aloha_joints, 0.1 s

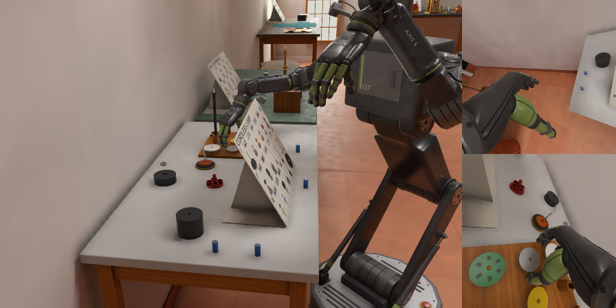R joints -35 53 35 110 68 -57 -12, 344 -487 58, 0 0 -100, 99 13 0, 72, tips 15 3 125, 23 90 126, 6 90 125, -10 40 66, -21 39 59. L joints 87 30 -36 89 51 -115 33, 550 215 436, 0 0 -100, -100 0 0, 96, tips 15 12 123, 21 -106 124, 4 -106 125, -13 -107 122, -28 -104 102. Torso joints 423. Base. Camera 1270 868 708, -52 -76 -40, -82 57 -3
[1.514, 0.518, -0.625, 1.546, 0.890, -2.002, 0.577, 1.00, 0.015, 0.012, 0.123, 0.021, -0.106, 0.124, 0.004, -0.106, 0.125, -0.013, -0.107, 0.122, -0.028, -0.104, 0.102, -0.617, 0.928, 0.608, 1.912, 1.179, -0.999, -0.217, 0.75, 0.015, 0.003, 0.125, 0.023, 0.090, 0.126, 0.006, 0.090, 0.125, -0.010, 0.040, 0.066, -0.021, 0.039, 0.059, 0.423, 0.000, 0.000, 0.000]

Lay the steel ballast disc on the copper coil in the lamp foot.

[1.514, 0.517, -0.625, 1.546, 0.890, -2.003, 0.578, 1.00, 0.015, 0.012, 0.123, 0.021, -0.106, 0.124, 0.004, -0.106, 0.125, -0.013, -0.107, 0.122, -0.028, -0.104, 0.102, -0.611, 0.921, 0.586, 1.904, 1.166, -0.984, -0.219, 0.75, 0.015, 0.003, 0.125, 0.023, 0.091, 0.126, 0.006, 0.090, 0.125, -0.010, 0.040, 0.066, -0.021, 0.039, 0.059, 0.423, 0.000, 0.000, 0.000]
